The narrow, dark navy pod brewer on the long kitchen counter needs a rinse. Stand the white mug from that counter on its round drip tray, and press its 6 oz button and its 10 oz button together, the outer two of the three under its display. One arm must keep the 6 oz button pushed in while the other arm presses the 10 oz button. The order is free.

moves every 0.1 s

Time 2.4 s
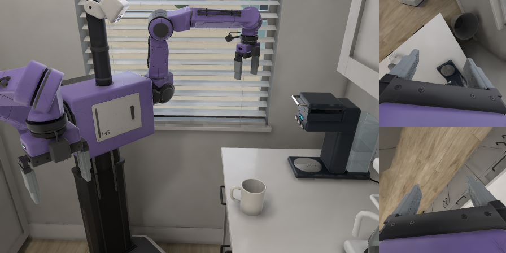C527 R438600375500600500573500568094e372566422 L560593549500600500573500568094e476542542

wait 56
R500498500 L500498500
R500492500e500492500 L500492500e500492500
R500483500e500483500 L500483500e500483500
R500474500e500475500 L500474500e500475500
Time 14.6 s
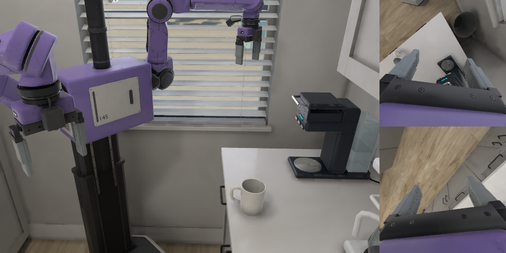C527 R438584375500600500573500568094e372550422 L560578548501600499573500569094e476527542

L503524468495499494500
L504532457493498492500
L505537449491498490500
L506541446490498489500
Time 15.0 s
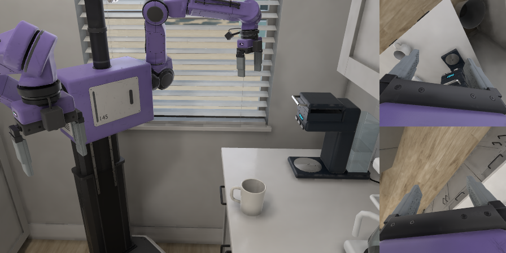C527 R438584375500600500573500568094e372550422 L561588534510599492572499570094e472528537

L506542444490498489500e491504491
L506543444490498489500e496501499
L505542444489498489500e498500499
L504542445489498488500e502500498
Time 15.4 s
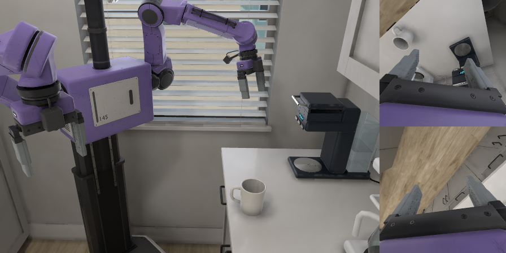C527 R438584374500600500573500568094e372551422 L564603515522596481570498572094e471529534

L501542446489498488500e504500498
L496543448489497488500e505500501
L489544451488497487500e510497509
L482544456487498486500
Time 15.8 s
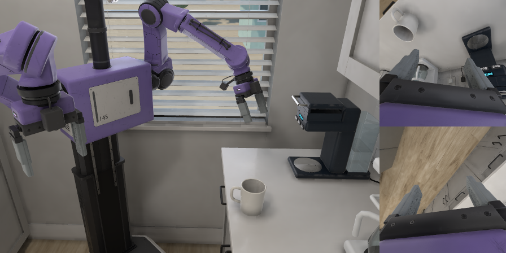C527 R438584374500600500573500568094e372551422 L563618497536588471567497574094e472529534

L475544460486498485500
L471543466487497486500e566496552
L469541470488497486500e586508551
L469539469488497486500e587523528
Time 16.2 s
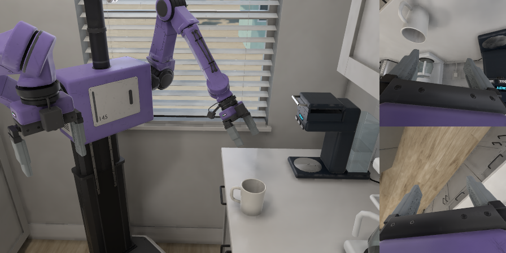C527 R438584375500600500573500568094e372551422 L554634485551577461564497577094e490528547

L469538465486498485500e572534491
L469540463485498486500
L470541463485498487500
L475540467487498489500
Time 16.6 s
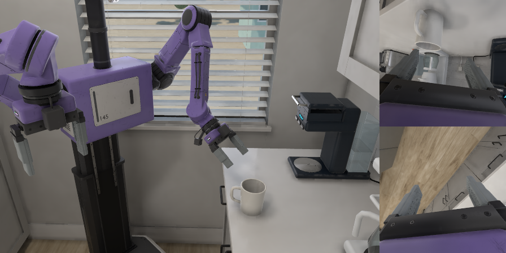C527 R438584375500600500573500568094e372550422 L545648474564560453561497579094e510540538

L483537474490499492500
L492531482493500495500
L499523489
L502514494
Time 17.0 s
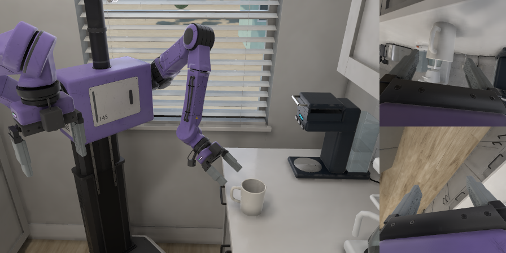C527 R438584374500600500573500568094e372550422 L541659466569551448560500580094e511552521

hold
hold
hold
hold
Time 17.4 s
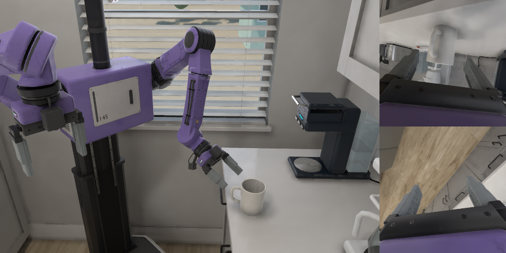C527 R438584374500600500573500568094e372550422 L541660465569550448560500580094e511553520

hold
hold
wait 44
L505502495
L511504490
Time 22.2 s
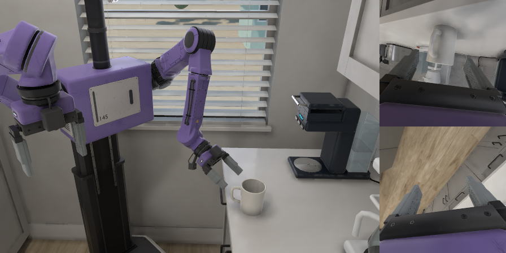C527 R438584375500600500573500568094e372550422 L541661465569550448560500580094e512553520

L519507484
L524509481
L527510479
L527509479500500499500
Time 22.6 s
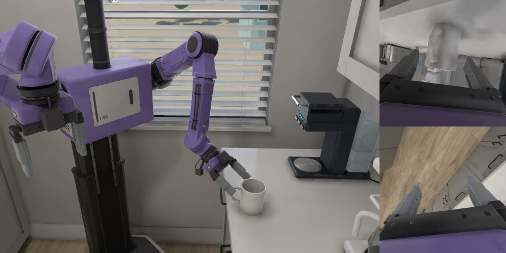C527 R438584374500600500573500568094e372550422 L549663459569550448560500580094e514558519

L525508481
L522507483
L517505487
L513504491
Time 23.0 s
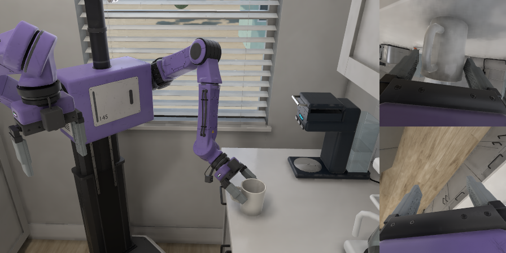C527 R438584374500600500573500568094e372550422 L557666453570550448560500580094e517563517

hold
L503501498
hold
L500500500500500500460
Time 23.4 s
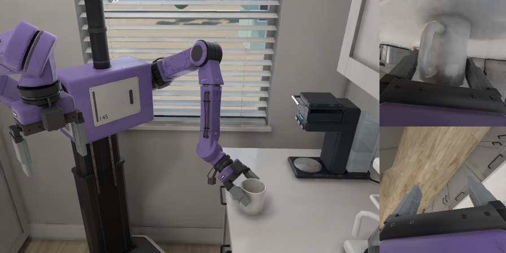C527 R438584375500600500573500568094e372550422 L559667452569550448560500580094e517564517

L500500500500500500460
L500500500500500500460
L499500500500500501490
L499499500500500500490
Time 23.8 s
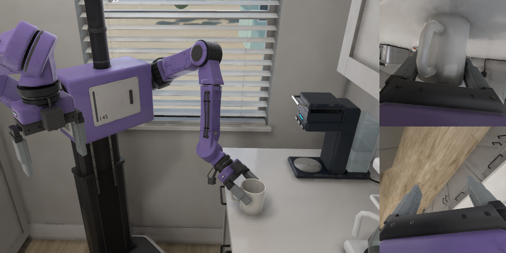C527 R438584375500600500573500568094e372550422 L559667452569550448560500580083e518564517

L499492500500500500490
L499484500
L500476500
L500475500
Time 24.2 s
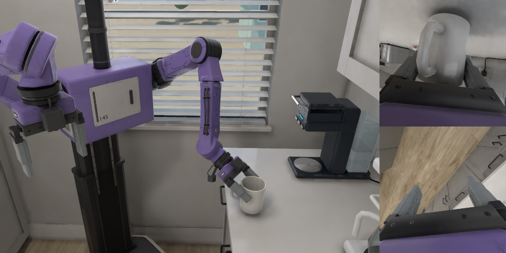C527 R438584374500600500573500568094e372550422 L559663451569550448560500580083e517560518

L500481501
hold
hold
L500499500
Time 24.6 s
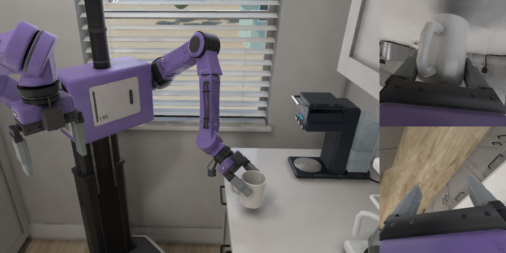C527 R438584375500600500573500568094e372550422 L559658452569550448560500580083e516557520

hold
hold
hold
hold
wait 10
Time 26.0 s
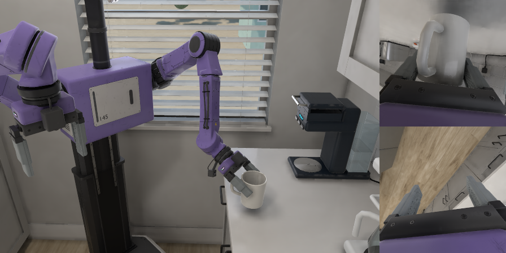C527 R438584374500600500573500568094e372550422 L559658451569550448560500580083e516557520

L504499506
L511499513
L521499526e516498522
L530499536
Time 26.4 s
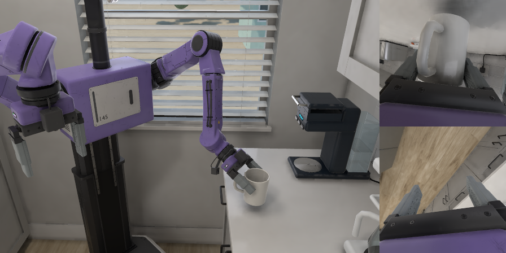C527 R438584374500600500573500568094e372550422 L563658457569550448560500580083e518557523

L537498546
L541498550
L542498552
L542499552500500500500
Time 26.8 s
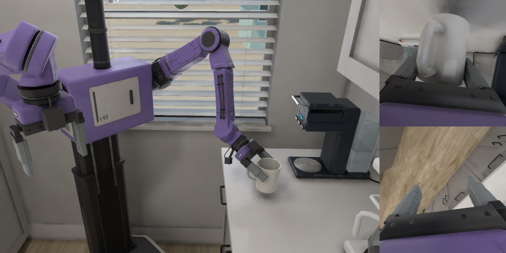C527 R438584375500600500573500568094e372551422 L575658471569550448560500580083e526556537

L542499552
L543499552
L543499552
L543499551e513511554
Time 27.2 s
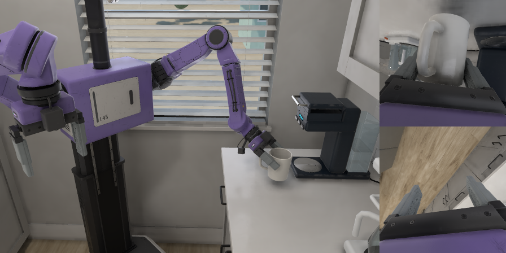C527 R438584374500600500573500568094e372551422 L592658491569550448561500580083e531557554

L543499546e511514551
L543499540e509517545
L543499532e507518535
L542500526e507521528
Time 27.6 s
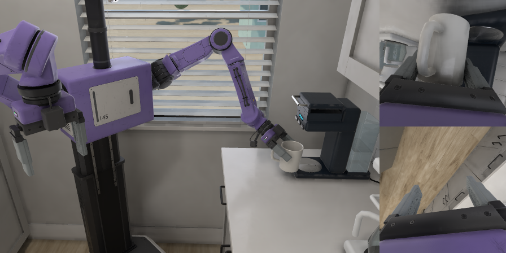C527 R438584375500600500573500568094e372550422 L605658503569550448560500580083e535563570

L542500520e507523523
L542500518e507525520
L539500516e507526517
L535501513e506525514
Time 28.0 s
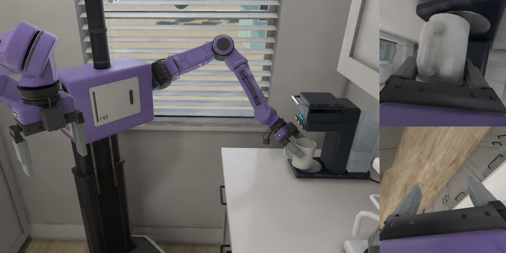C527 R438584375500600500573500568094e372551422 L621659510569550448560500580083e537571577

L526502509e505521509
L518504505e504516504
L509504502e503511501
L503503500e502507501
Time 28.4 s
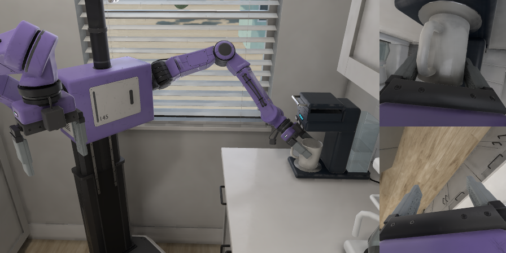C527 R438584375500600500573500568094e372551422 L627661512569550448560500580083e539577579

Le501503500
hold
hold
hold
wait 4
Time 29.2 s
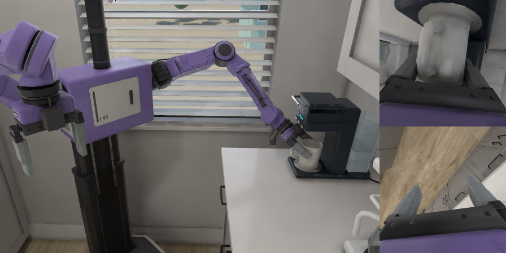C527 R438584375500600500573500568094e372551422 L627661512569550448560500580083e539578579

R501501502499498501500 L500500500500501500514
R503502504497496501497 L499500500
R507503509495493503507 L496500503
R511505512493490504490 L491498507
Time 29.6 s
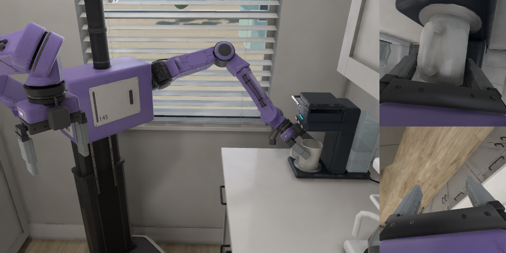C527 R439585376498600496569504572091e372550422 L626661512569550447561500579094e539578580

R515507516491486506496 L483494514
R518508519489484507500 L474490520
R519508520488482507497 L467485525500501500500e482474526
R519508520487482507494 L464480527500503500492e477473531
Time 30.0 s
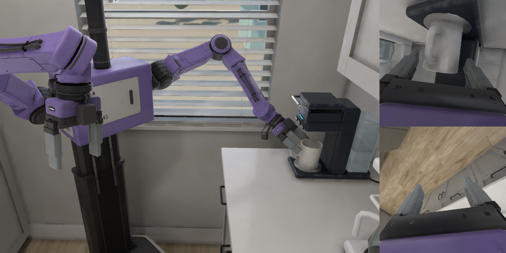C527 R446587382492598483554519582081e373548424 L618657519568550447561500579092e535572587

R517507518489483507500 L467476524500506500500e475478534
R515507516490485506500 L472474519499509499500e475482531
R514506515492486506496 L477473515499511499492e478473512
R515506515492486506500 L478471513499514499500e480462494
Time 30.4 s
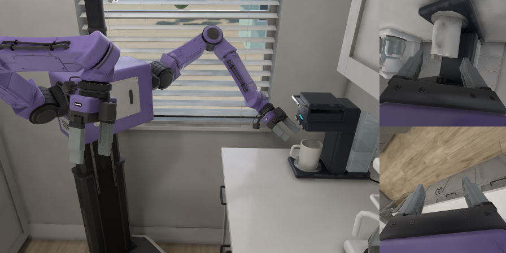C527 R451590388489594469536533587077e376546426 L608648526563548440569500572078e527564596

R516506515492485506497 L477467512499517499492e480455480
R518507516491483506500 L474464512499521500500e479454472
R519508518490482507497 L471460514500523500489e479457466
R520508520490481507500 L473458513500524501500e482462461
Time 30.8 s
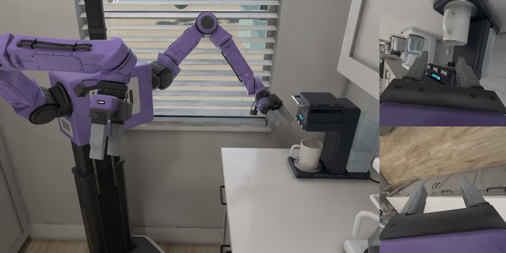C527 R457592394489589457515545588071e379544427 L600635530549547426584499554059e520549588

R520508520490480508497 L478456509501524501487e486470459
R521508520490480508500 L487454504502525502500e492479457
R521508519491480508497 L494452499503525502487e497487457
R522508519491480507500 L499452496504524502500e502494460
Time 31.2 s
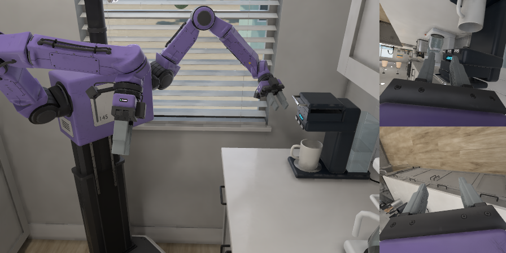C527 R464595401492583444490555583065e384542430 L596619532526549417596499529033e516540574

R522508520491480507497 L500452494505524501490e506500465
R521508521491479507500 L502454493506523501500e508504467
R521507521491479507496 L503457492507521501500e510508467
R521507521491479508500 L507466486511516502500e511511460
